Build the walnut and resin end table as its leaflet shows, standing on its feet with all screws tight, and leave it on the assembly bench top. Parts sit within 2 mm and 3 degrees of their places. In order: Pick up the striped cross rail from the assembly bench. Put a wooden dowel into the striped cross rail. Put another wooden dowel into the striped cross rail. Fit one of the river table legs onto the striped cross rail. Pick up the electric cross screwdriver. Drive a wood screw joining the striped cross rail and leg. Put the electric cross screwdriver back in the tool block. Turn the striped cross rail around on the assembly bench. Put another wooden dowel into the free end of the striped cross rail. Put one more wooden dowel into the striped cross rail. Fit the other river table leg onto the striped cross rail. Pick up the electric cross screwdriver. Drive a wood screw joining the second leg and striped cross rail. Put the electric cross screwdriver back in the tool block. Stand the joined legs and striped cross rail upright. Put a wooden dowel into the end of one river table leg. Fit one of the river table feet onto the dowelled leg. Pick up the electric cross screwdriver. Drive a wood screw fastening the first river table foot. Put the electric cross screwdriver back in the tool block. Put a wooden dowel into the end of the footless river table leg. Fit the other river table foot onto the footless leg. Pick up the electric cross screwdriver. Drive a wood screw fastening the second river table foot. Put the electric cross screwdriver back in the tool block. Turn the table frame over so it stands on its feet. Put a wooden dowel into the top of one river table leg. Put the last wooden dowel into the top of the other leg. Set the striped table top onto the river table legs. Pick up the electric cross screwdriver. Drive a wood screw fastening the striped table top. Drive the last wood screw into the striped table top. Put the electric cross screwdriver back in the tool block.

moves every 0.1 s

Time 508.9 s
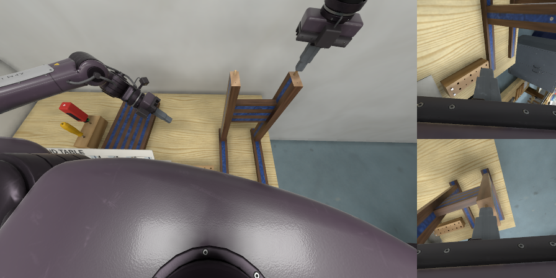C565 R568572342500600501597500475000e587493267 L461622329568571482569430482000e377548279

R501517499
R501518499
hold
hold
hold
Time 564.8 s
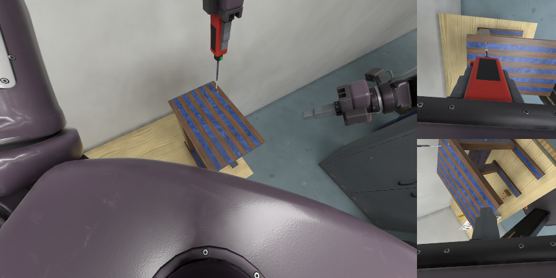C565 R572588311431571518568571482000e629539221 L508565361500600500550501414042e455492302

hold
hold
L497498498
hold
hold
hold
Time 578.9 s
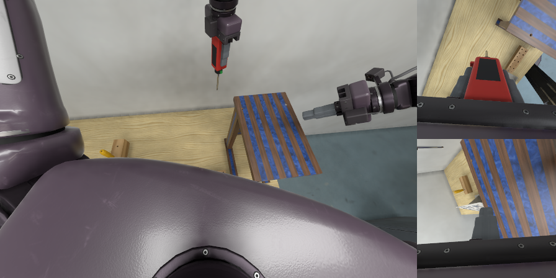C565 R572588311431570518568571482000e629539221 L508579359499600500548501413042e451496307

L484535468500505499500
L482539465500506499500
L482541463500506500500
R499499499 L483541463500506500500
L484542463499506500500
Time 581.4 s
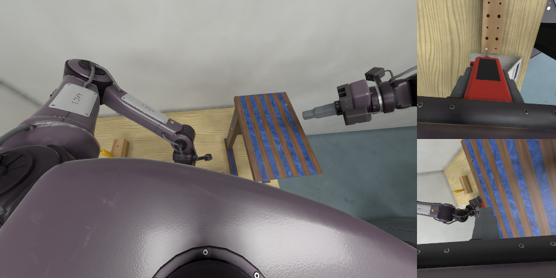C565 R572588311431571518568571482000e630539221 L479673289500600500510500401042e422566321

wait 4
L500498500
L500498501
hold
hold
L499499499
hold
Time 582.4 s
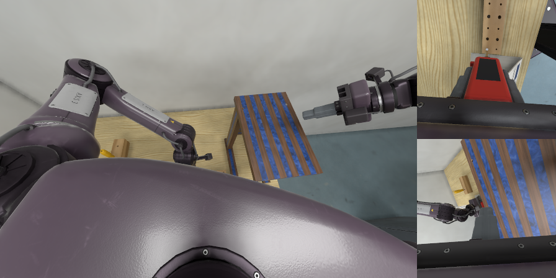C565 R572588311431571518568571482000e630539221 L479673290500600500510500400042e422566321

L498503498
L497506498
L497507498
L498507499
L499507499
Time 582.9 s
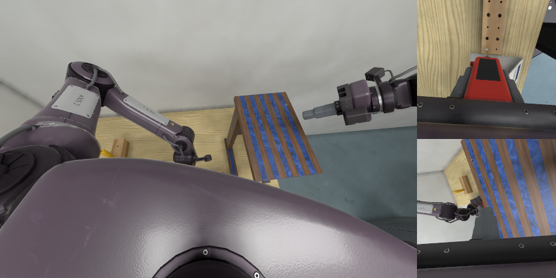C565 R572588311431571518568571482000e630539221 L478676289500600500510500401042e422568320

L500505499
L499504499
L499504499
L499505499
L499504499
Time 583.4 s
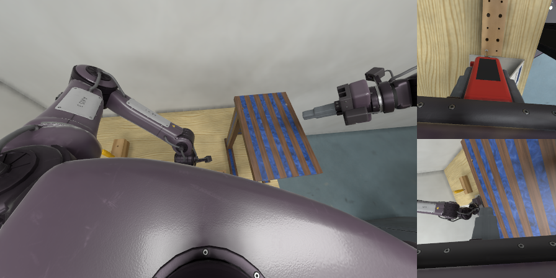C565 R572588311431571518568571482000e630539221 L479680289500600500510500400042e422569320

L499503499
hold
hold
L498503500
hold
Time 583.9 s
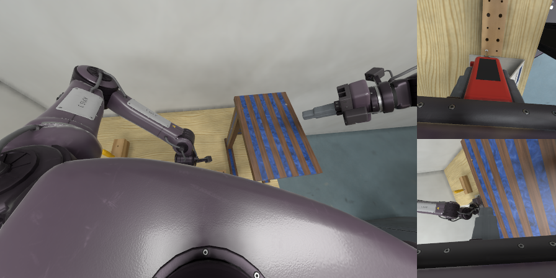C565 R572588311431571518568571482000e630539222 L479680290500600501510501400042e423570320

hold
hold
L499497499
L499490499
L499481499
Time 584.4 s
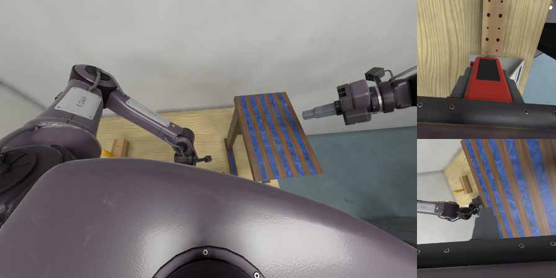C565 R572588311431571518568571482000e630539222 L479678290500600500510500400042e422569320

L499478499
L499479499
L498482499
L499486500
L499490499
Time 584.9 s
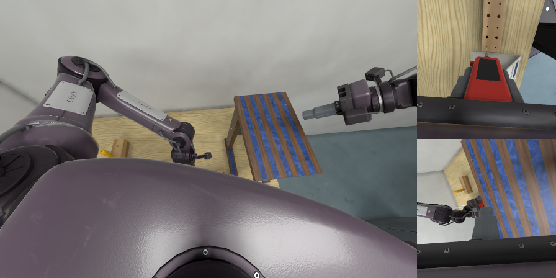C565 R572588311431571518568571482000e630539222 L478668290500600500510500400042e420564321

L499494499
hold
hold
L500481499
L501462500
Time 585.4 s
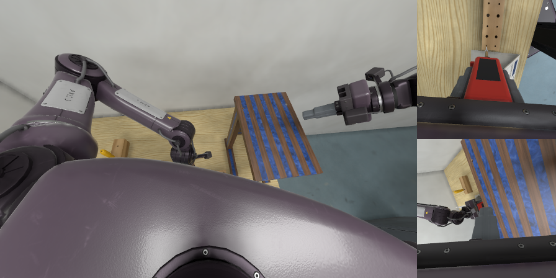C565 R572588311431571518568571482000e630539221 L479664289500600500510500400042e420561321

L507451506
L514448512e509466507
L520449518e517457508
L524451522e518452505
L526451524e518448500
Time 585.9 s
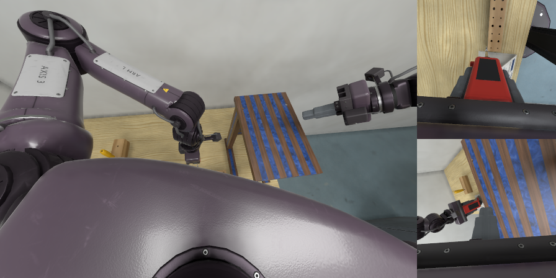C565 R572588311431571518568571482000e630539222 L487637297500600500510500400042e425541324

L525452524e517446495
L525452523e514454492
L525452523e514457489
L525453523e514463488
L526453523e516465486
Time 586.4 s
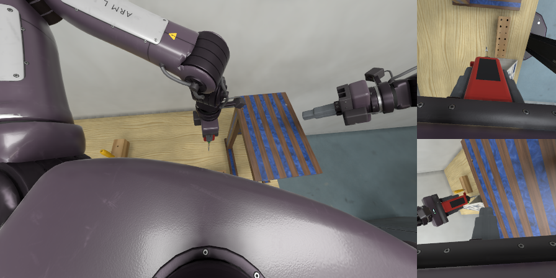C565 R572588311431571518568571482000e630539221 L502611311500600500510500400042e433516319

L525453523e518467485
L525452524e520470485
L525452524e523469481
L526452523e526472481
L526452523e530473477
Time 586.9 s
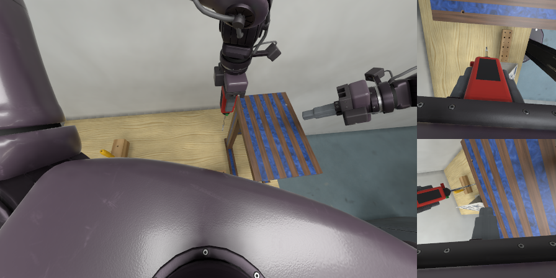C565 R572588311431571517568571482000e630539221 L517585324500600500510500400042e444499309

L525452523e534475475
L524451523e537481476
L524454522e541483472
L521468521e541491477
L517484518e535501488
